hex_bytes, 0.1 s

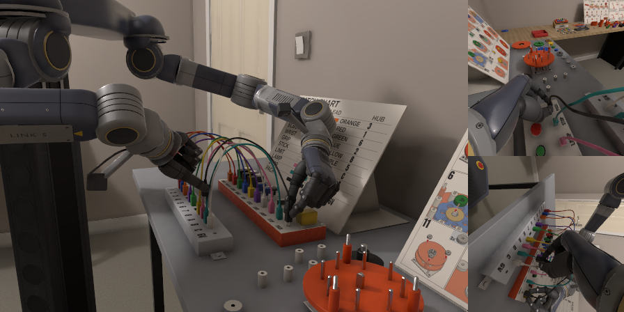R -63 204 648, 70 67 26, -35 0 94, 1, tips 16 36 124, 16 59 125, 7 45 65, -10 43 57, -21 42 52. L 112 252 645, -52 82 -24, -35 5 94, 0, tips 15 -36 124, 16 -57 125, 7 -45 62, -11 -43 56, -22 -42 51. Base. Camera 316, 0 22 98, 100 0 0

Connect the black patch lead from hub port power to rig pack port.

800800800800800800FFF8008008008008008008008008008008008008008008007F2806812800800800FFF800800800800800800800800800800800800800800800800800800
